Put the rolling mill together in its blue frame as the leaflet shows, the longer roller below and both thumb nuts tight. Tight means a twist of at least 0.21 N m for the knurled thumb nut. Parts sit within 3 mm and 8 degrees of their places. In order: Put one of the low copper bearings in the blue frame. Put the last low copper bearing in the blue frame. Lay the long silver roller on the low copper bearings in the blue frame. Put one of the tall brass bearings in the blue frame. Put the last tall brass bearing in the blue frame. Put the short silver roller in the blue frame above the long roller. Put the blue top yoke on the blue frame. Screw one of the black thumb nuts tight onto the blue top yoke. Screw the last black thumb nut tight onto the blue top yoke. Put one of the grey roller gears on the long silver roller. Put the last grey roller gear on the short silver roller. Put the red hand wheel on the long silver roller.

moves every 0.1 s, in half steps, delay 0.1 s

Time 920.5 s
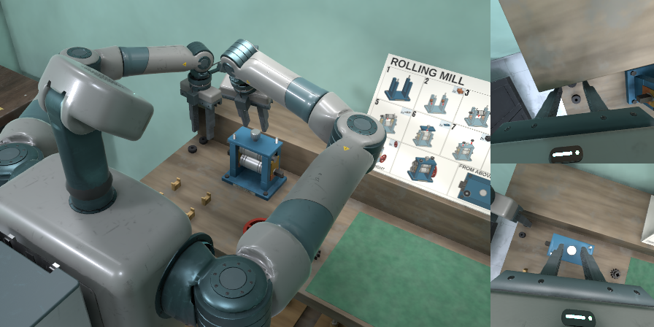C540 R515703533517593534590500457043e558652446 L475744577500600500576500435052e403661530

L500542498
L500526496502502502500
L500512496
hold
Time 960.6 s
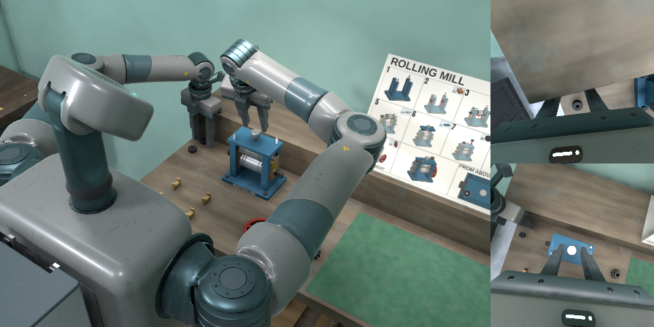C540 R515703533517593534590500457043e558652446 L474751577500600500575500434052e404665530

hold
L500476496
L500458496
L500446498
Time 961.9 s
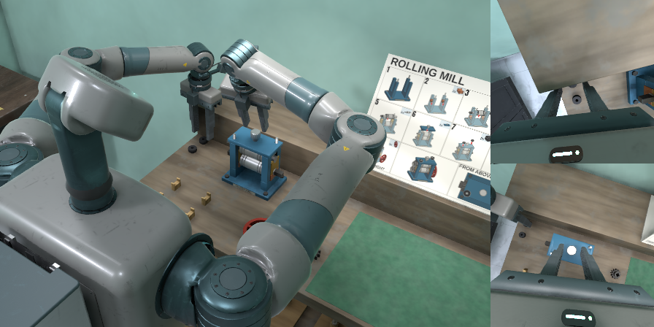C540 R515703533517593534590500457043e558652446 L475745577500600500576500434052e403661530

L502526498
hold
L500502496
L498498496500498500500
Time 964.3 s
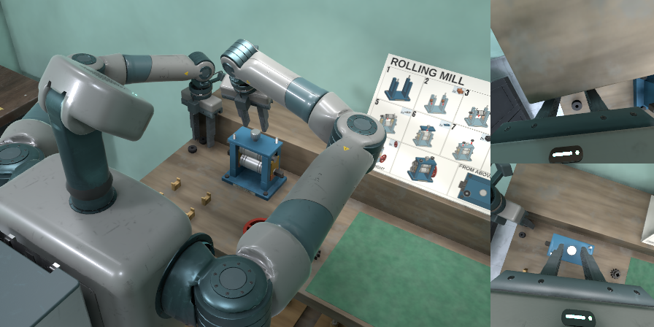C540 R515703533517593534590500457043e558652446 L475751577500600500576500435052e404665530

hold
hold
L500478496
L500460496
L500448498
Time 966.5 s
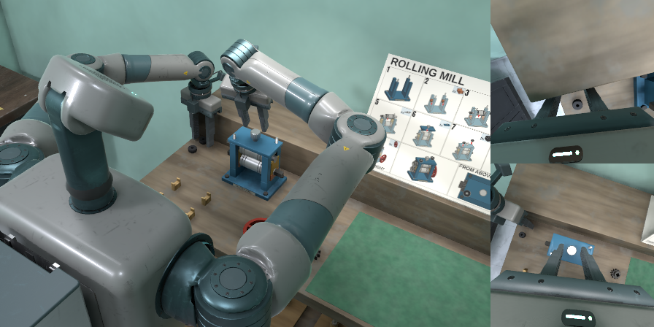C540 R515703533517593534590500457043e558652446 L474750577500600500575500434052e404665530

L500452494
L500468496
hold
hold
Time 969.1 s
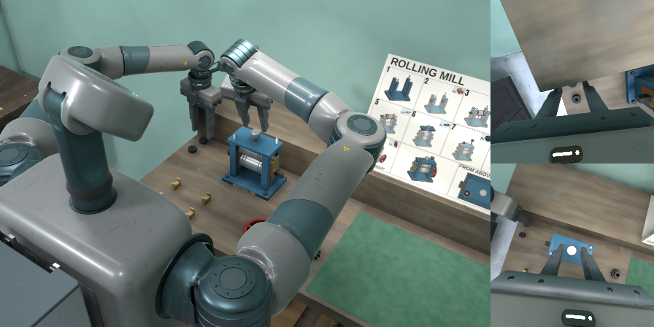C540 R515703533517593534590500457043e558652446 L475743578500600500576500435052e403660530

L500542496
L500524496
hold
L500502496
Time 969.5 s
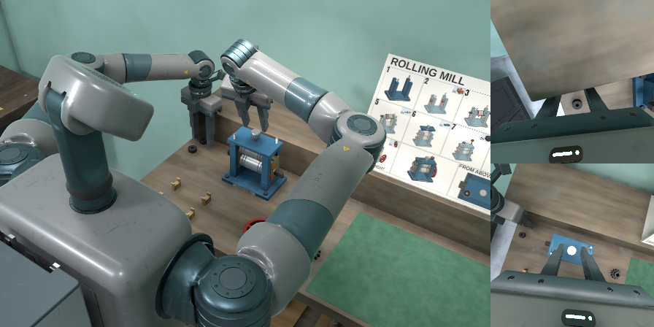C540 R515704533517593534590500457043e558652446 L475750577500600500576500435052e404664530

hold
hold
L500478496
L500458498
L502448498
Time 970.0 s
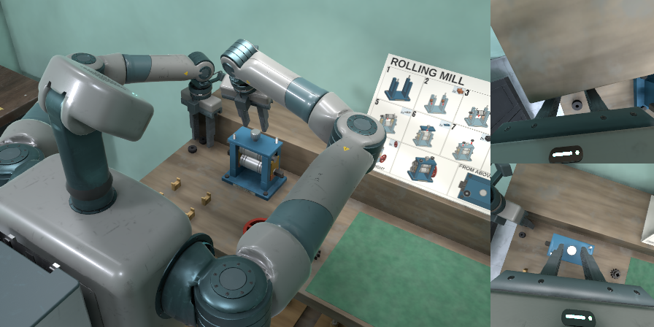C540 R515704533517593534590500457043e558652446 L475750577500600500576500435052e404664530

L502452496
L502468496
hold
hold
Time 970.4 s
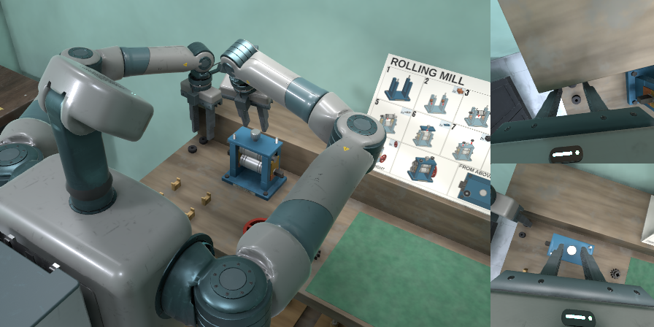C540 R515703533517593534590500457043e558652446 L475743577500600500576500435052e403661530

hold
L498520496
L496538496502502500500
L496550496
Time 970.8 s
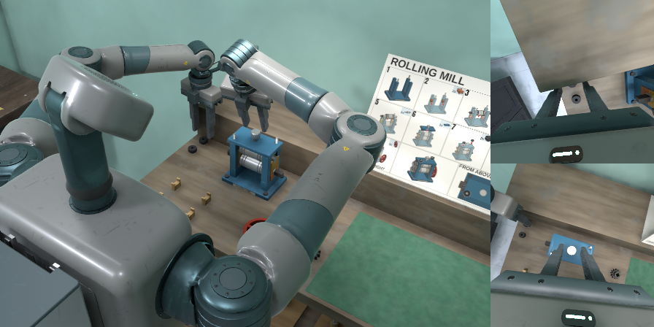C540 R515703533517593534590500457043e558652446 L475743578500600500576500435052e403661530

L498544496
L500528496
L500514496500500500500
hold
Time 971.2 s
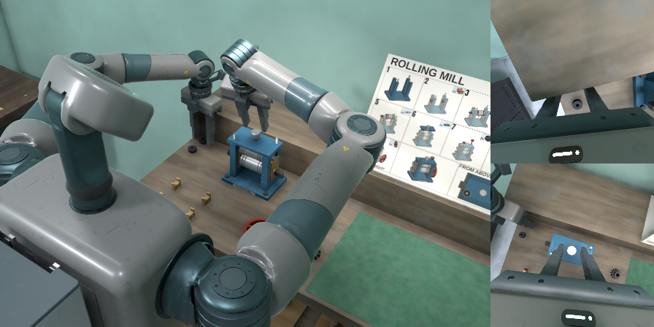C540 R515704533517593534590500457043e558652446 L475750577500600500575500434052e404664530

hold
hold
L498478496
L498458496
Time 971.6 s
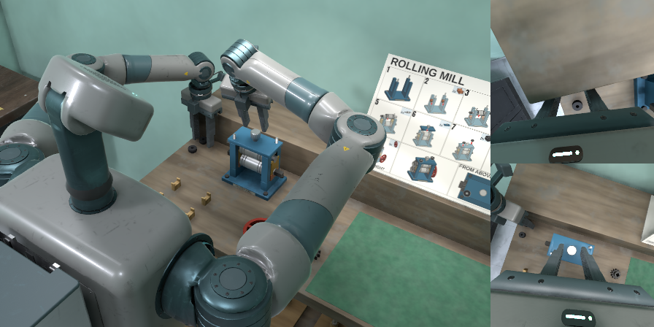C540 R515703533517593534590500457043e558652446 L475751577500600500575500434052e404665530

L500446496
L500450496
L500466496
hold
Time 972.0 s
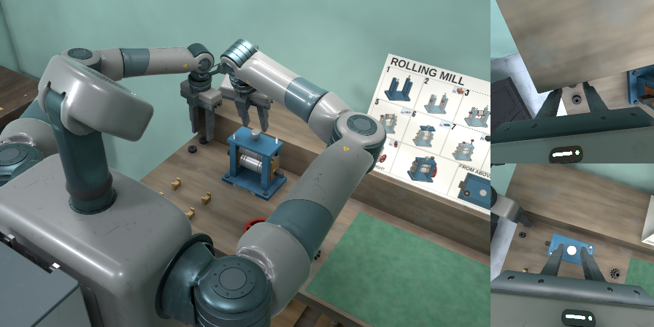C540 R515703533517593534590500457043e558652446 L475743577500600500575500434052e403661530

hold
hold
L500520496
L500542496
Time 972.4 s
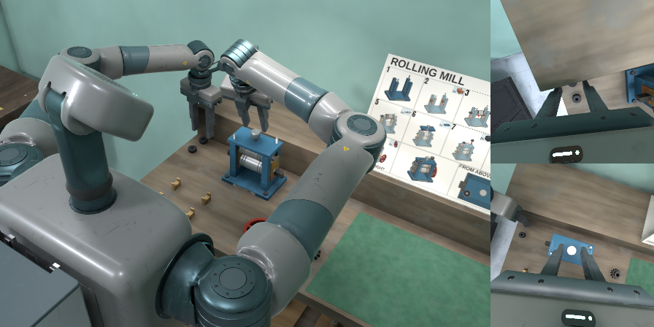C540 R515703533517593534590500457043e558652446 L475742578500600500575500434052e403660530

L500554494
L500548496
L500530496
hold
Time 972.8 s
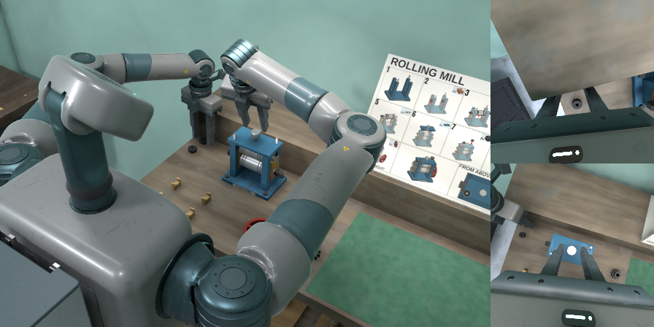C540 R515704533517593534590500457043e558652446 L475750577500600500575500434052e404664530

hold
hold
L500478496
L498458496e520480503
L498444496
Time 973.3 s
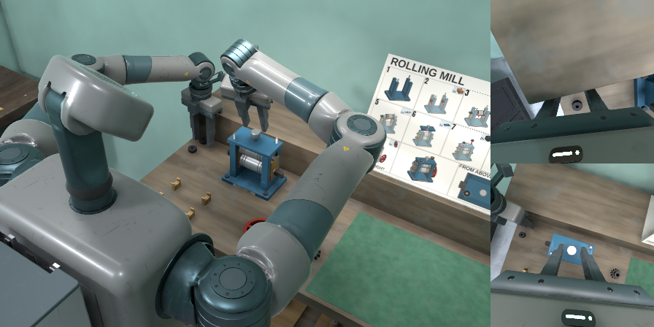C540 R515703533517593534590500457043e558652446 L475751577500600500575500434052e404665530

L498448496
L498464496
hold
hold
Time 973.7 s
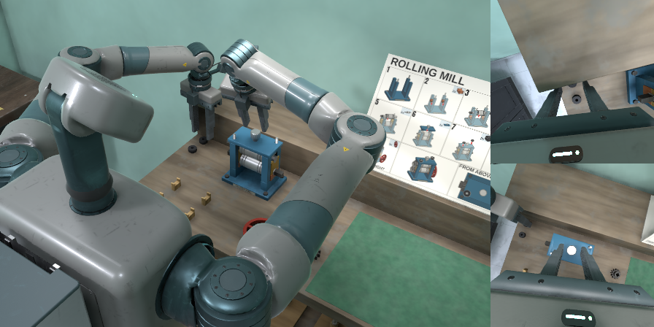C540 R515703533517593534590500457043e558653446 L475743577500600500575500434052e403660530

hold
hold
L500518496500498500500
L502538498
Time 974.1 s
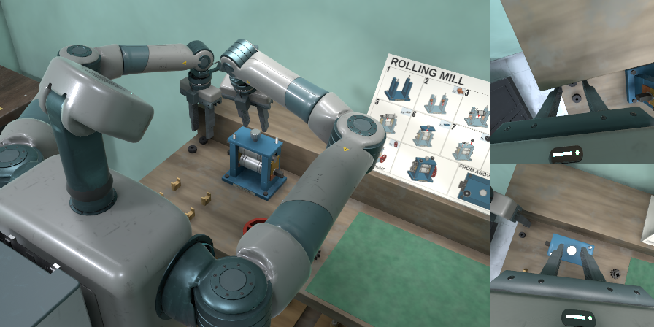C540 R515703533517593534590500457043e558653446 L474742577500600500575500434052e403659530

L502550496
L502546496
L500530494
hold
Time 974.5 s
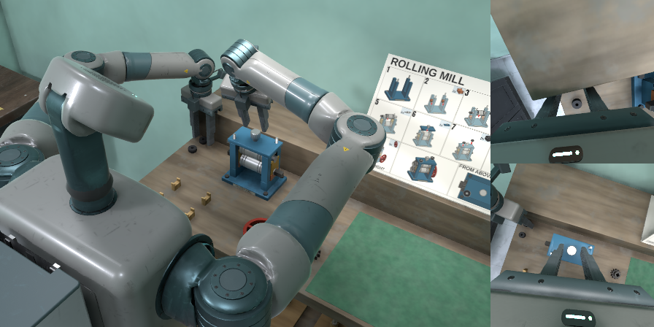C540 R515704533517593534590500457043e558653446 L475750577500600500576500435052e404663530

hold
hold
hold
L500478498
L500458498
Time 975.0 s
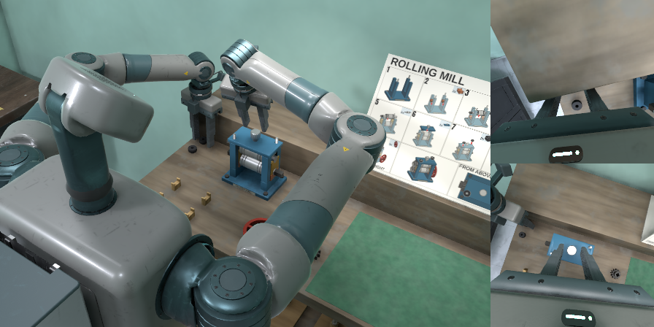C540 R515703533517593534590500457043e558653446 L475751577500600500576500435052e404664530

L502446500
L502452498
L500468498
hold
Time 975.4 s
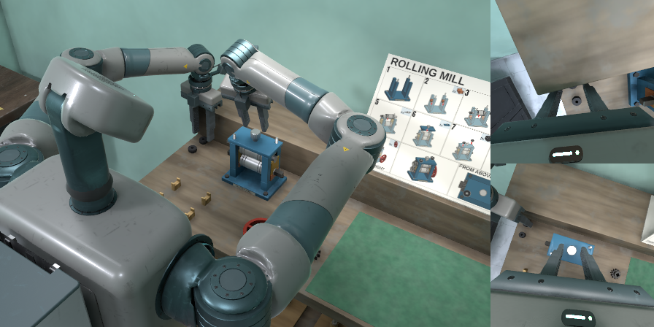C540 R515703533517593534590500457043e558653446 L475744578500600500576500435052e403661530

hold
hold
hold
L500518494
L500538492500502500500
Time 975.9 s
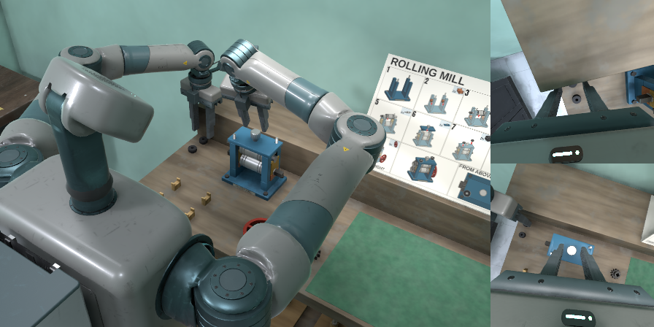C540 R515703533517593534590500457043e558653446 L475742578500600500576500435052e403660530

L500550492
L500544494
L500528496
hold
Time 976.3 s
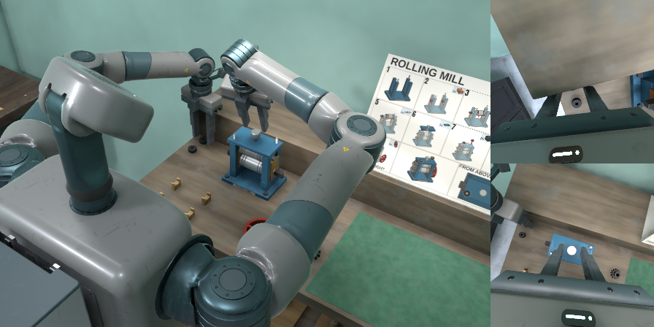C540 R515704533517593534590500457043e558653446 L475749577500600500575500434052e404663530

hold
hold
hold
L498478496
L498458496
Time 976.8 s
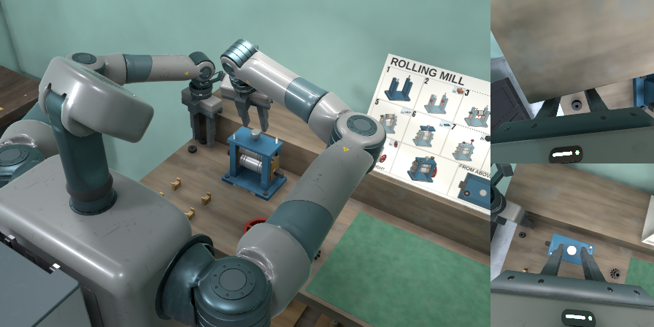C540 R515703533517593534590500457043e558653446 L475751577500600500575500434052e404664530

L498446498
L498450498
L498466498
L498482498
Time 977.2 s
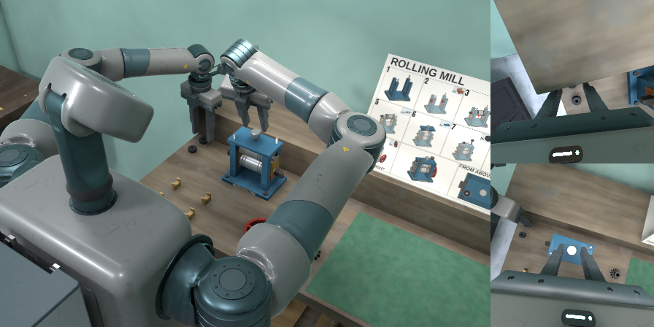C540 R515703533517593534590500457043e558653446 L475744577500600500575500434052e403661530

hold
hold
hold
L500522496
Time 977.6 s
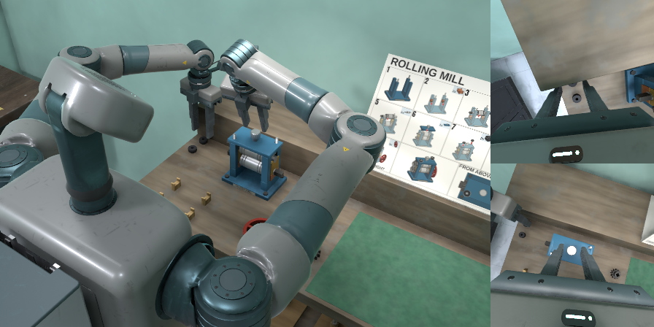C540 R515704533517593534590500457043e558653446 L475742577500600500575500434052e403660530

L500544498500498500500
L500556498
L500548498
L500528496
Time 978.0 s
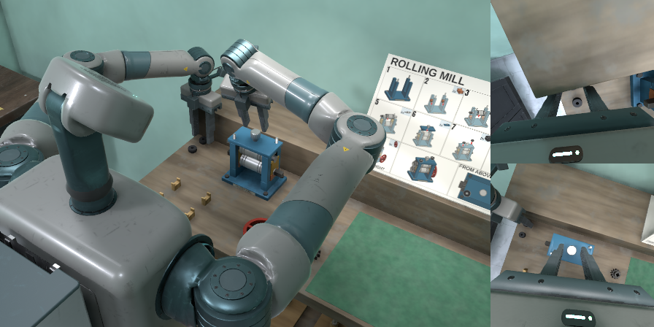C540 R515704533517593534590500457043e558653446 L475748578500600499576500435052e404663530

hold
hold
hold
L500478496
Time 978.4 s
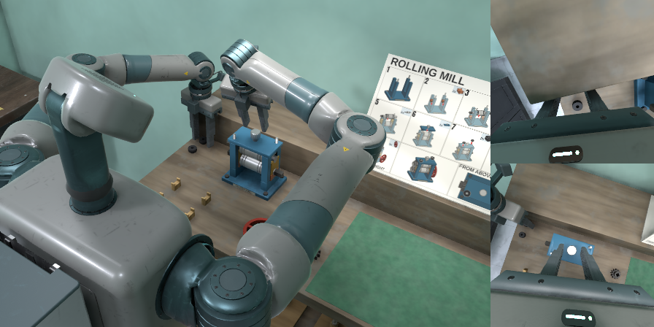C540 R515703533517593534590500457043e558653446 L475751578500600500576500435052e404665530

L500458496
L500446496
L500452494
L500468496
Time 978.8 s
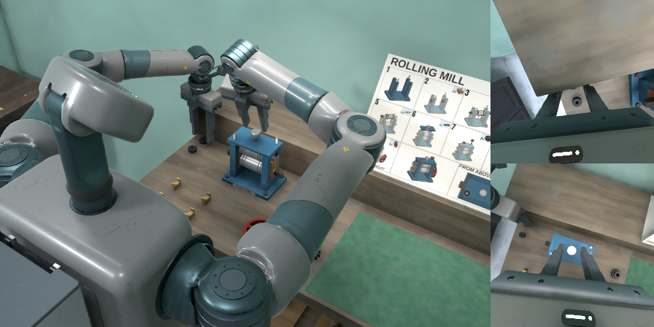C540 R515703533517593534590500457043e558653446 L475745578500600500576500435052e403662530

L500482496
hold
hold
hold
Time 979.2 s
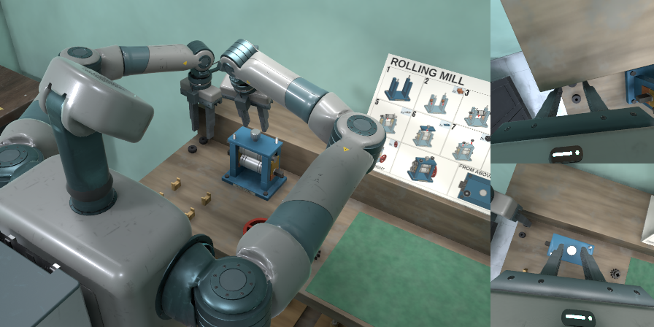C540 R515704533517593534590500457043e558653446 L475742577500600500576500435052e403661530

L498520496
L498540496500502502500
L498552494
L500544494
L500526494
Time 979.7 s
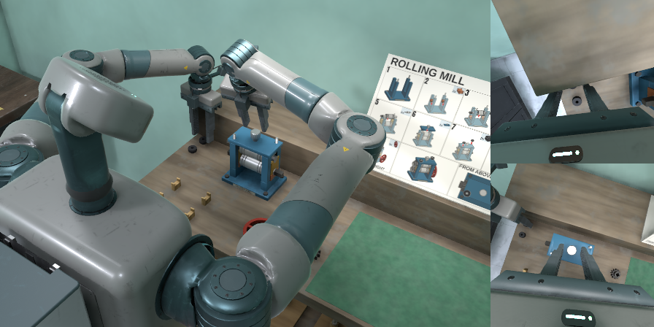C540 R515703533517593534590500457043e558653446 L474747577499600499576500435052e404663530

hold
L500502496
hold
hold
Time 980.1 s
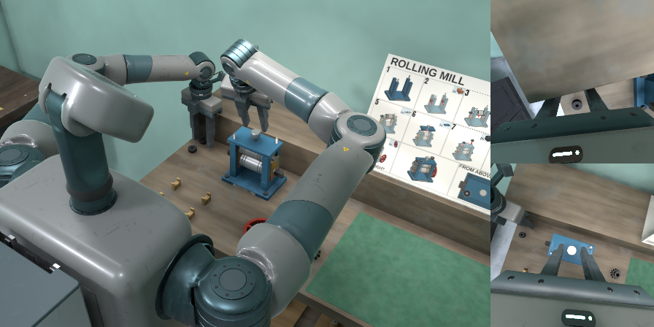C540 R515703533517593534590500457043e558653446 L475751577499600499575500434052e404665530

L498480498
L498460498
L498448498
L500454496e516478499
L500468496
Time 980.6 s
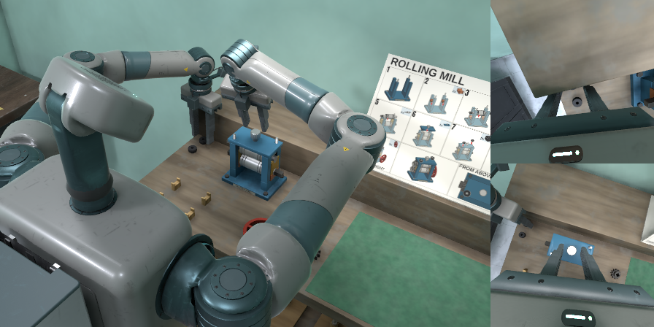C540 R515703533517593534590500457043e558653446 L474746577499600500575500434052e403663530

L500482498502500500500
hold
hold
hold
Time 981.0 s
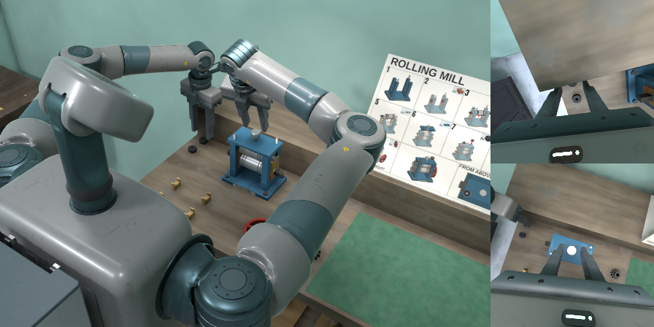C540 R515703533517593534590500457043e558653446 L474742577499600500575501434052e403660530

L500520496500498498500
L502540496
L502550496
L502542496
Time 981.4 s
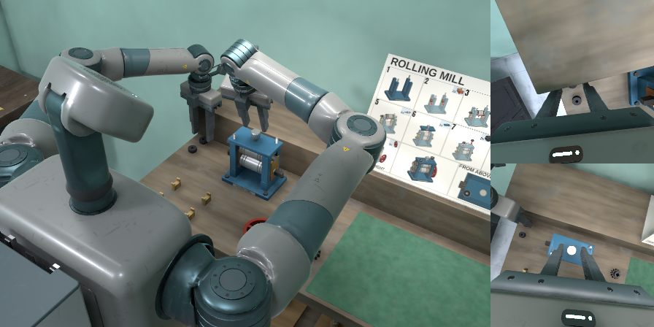C540 R515703533517593534590500457043e558653446 L475745577500600500576500435052e403661530

L502526496
hold
hold
hold
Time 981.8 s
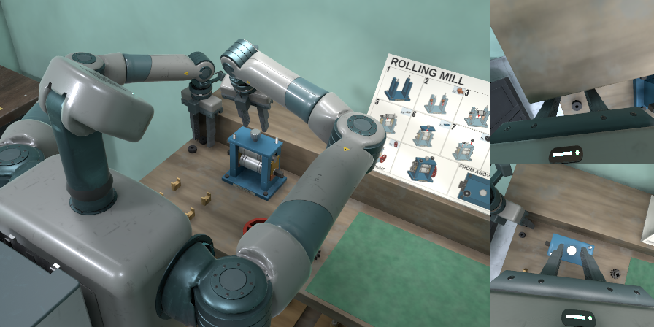C540 R515703533517593534590500457043e558653446 L475751577500600500576500435052e404664530

hold
L500478496
L500460496
L500448496
L500452496
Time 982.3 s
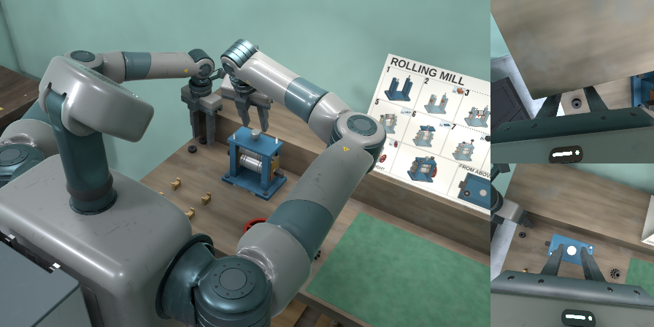C540 R515704533517593534590500457043e558653446 L475748577500600500576500435052e404663530

L500466498
hold
hold
hold
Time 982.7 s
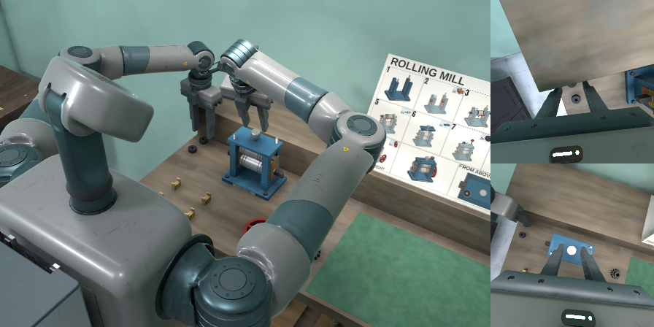C540 R515703533517593534590500457043e558653446 L475742577500600500576500435052e403660530

hold
L498516496
L496536494500500502500
L496548494
L498544496
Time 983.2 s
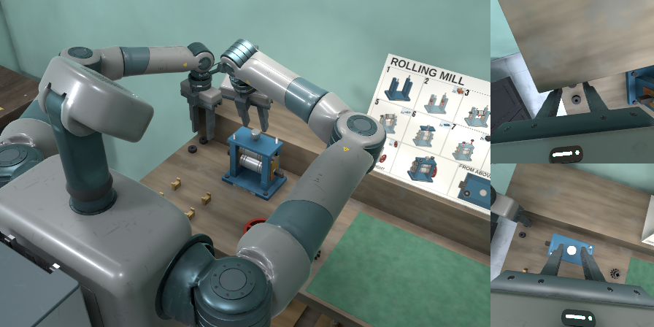C540 R515703533517593534590500457043e558653446 L475744577500600500576500435052e403661530

L500528496
hold
hold
hold
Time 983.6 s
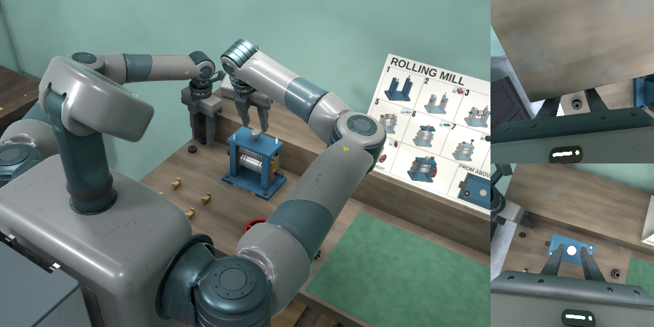C540 R515704533517593534590500457043e558653446 L475750577499600500576500435052e404664530

hold
L500480496
L500460498
L502448498
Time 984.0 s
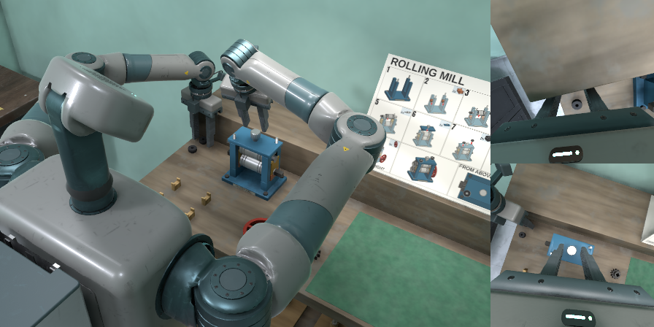C540 R515704533517593534590500457043e558653446 L475749577499600500576500435052e404664530

L500452498
L500466496
hold
hold
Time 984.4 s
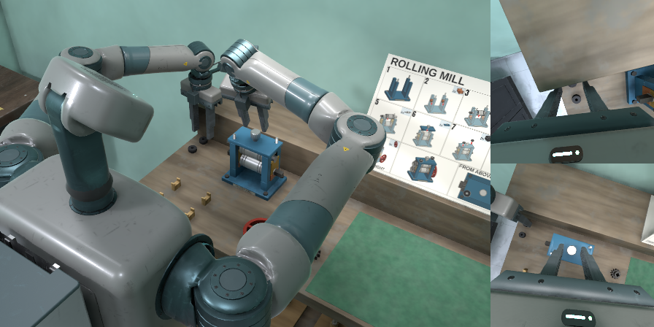C540 R515703533517593534590500457043e558653446 L475742577499600500576500435052e403660530

hold
hold
L500520496
L498542494500502498500
L498552494
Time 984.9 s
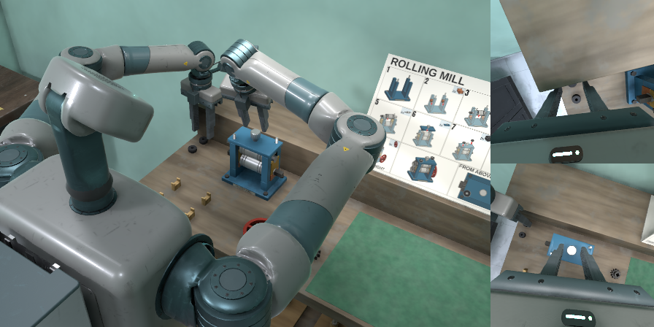C540 R515703533517593534590500457043e558653446 L475743577499600500576500435052e403660530

L498544496
L500524498
L500512496
hold
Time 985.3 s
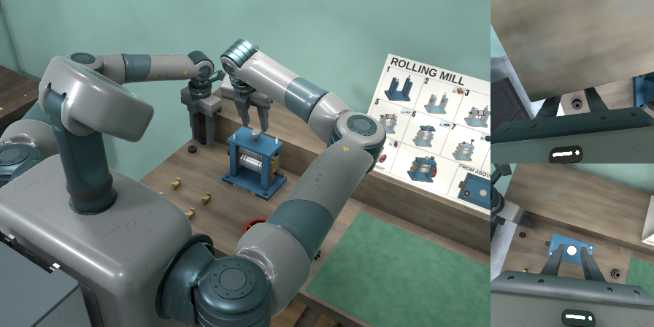C540 R515704533517593534590500457043e558653446 L475750577500600500575500434052e404664530

hold
hold
L498478496
L498460496
L500448496
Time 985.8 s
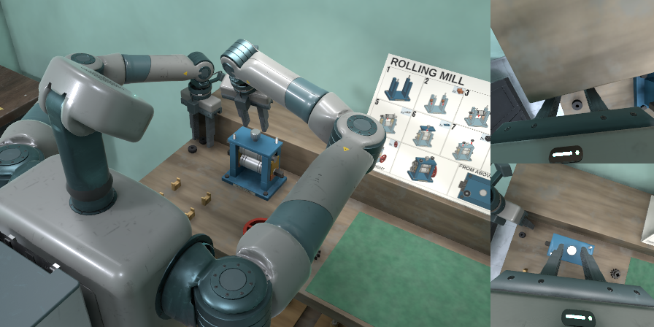C540 R515704533517593534590500457043e558653446 L475750577500600500575500434052e403665530

L502454496
L502468498500498502500
hold
hold
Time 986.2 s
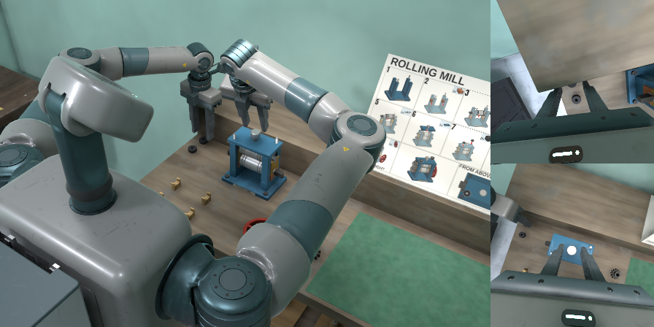C540 R515703533517593534590500457043e558653446 L475743577500600500575500434052e403661530

hold
hold
L500518498
L500540498
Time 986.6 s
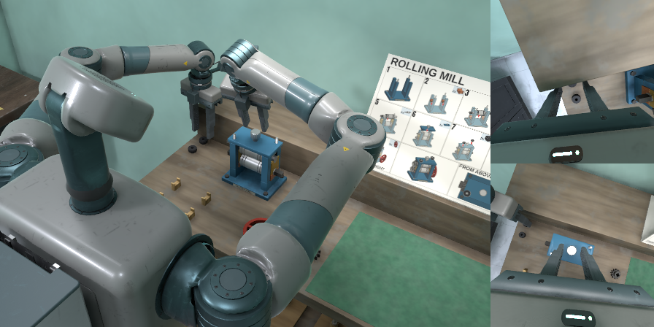C540 R515703533517593534590500457043e558653446 L475742577500600500576500435052e403660530

L500550498
L500544498
L500526498
hold
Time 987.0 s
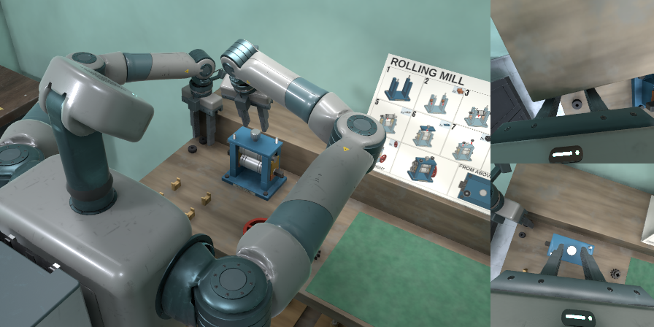C540 R515704533517593534590500457043e558653446 L475750578499600499576500435052e405664530

L500502496
hold
hold
L500478496
L500458496
